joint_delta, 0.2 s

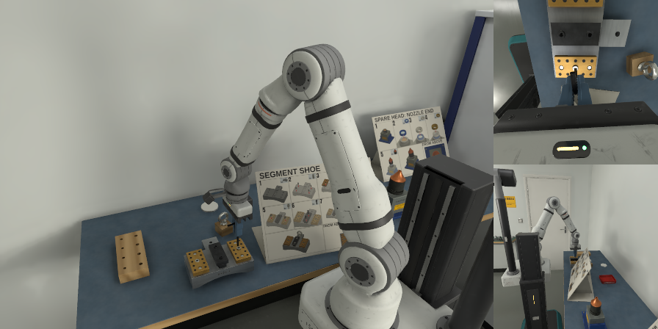R joints 72 23 126 0 31 -71, 184 -393 132, 0 0 -100, -2 -100 0, 5. Torso joints 588. Base. Camera 543 343 806, -41 -78 -47, -88 47 0

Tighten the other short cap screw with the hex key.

R502505503500492494495 B500500500
